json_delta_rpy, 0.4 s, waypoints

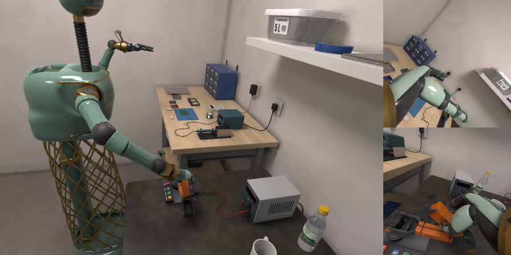R 439 -345 165, 10 47 -88, 97 -23 -1, 23, tips 7 26 103, 18 59 105, 3 63 106. L 320 301 608, 64 -77 1, -76 -63 16, 81, tips 13 10 103, 18 -89 104, 3 -89 105. Camera 272 -1013 795, 23 85 -47, 97 -23 7

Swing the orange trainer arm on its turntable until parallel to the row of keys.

{"right": {"position": {"x": 0.2, "y": 0.0, "z": 0.0}, "rotation": {"roll": -0.4, "pitch": 0.0, "yaw": -1.4}, "grip": 0.33, "thumb": {"thumb_x": -0.2, "thumb_y": -2.6, "thumb_z": 0.1}, "index": {"index_x": 0.1, "index_y": 2.3, "index_z": 0.0}, "middle": {"middle_x": 0.1, "middle_y": 2.3, "middle_z": 0.0}}, "left": {"position": {"x": 0.1, "y": 0.7, "z": -0.1}}}
